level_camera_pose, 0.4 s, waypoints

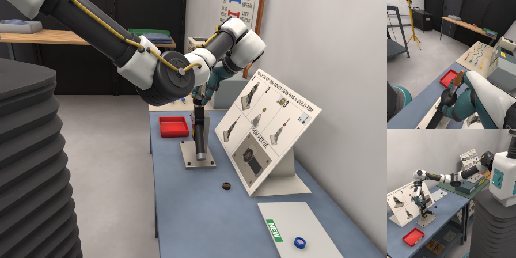R 40 302 857, -34 93 -15, -42 0 91, 43, tips 15 18 124, 23 76 125, 6 75 125, -10 40 66, -21 39 59. Base. Camera 507, 3 43 90, 100 -6 0
R510575464466593485458500591043t500500500i500500500m500500500r500500500l500500500 B500500500

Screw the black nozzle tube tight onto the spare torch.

R510575464473593475432500574043t500501500m499499500r500500499
